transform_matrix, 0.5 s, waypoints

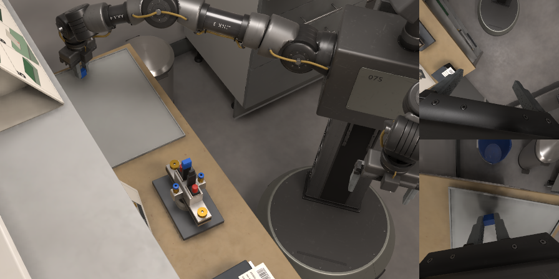R 82 -905 37, 0 0 -100, -93 37 0, 22. L 457 -21 342, 0 0 -100, 0 100 0, 110. Base. Camera 1225 -267 1502, -56 -11 -82, -25 97 5
right matrix: -0.374 -0.927 -0.002 0.082 -0.927 0.374 -0.001 -0.905 0.002 0.001 -1.000 0.037; gripper: 0.022
left matrix: -1.000 0.000 -0.001 0.457 0.000 1.000 0.002 -0.021 0.001 0.002 -1.000 0.342; gripper: 0.110
base: 0.000 0.000 0.000

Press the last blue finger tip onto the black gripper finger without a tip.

right matrix: 0.131 -0.991 0.000 0.164 -0.991 -0.131 0.002 -0.801 -0.002 0.000 -1.000 0.100; gripper: 0.011
left matrix: -1.000 0.000 0.000 0.457 0.000 1.000 0.000 -0.020 0.000 0.000 -1.000 0.342
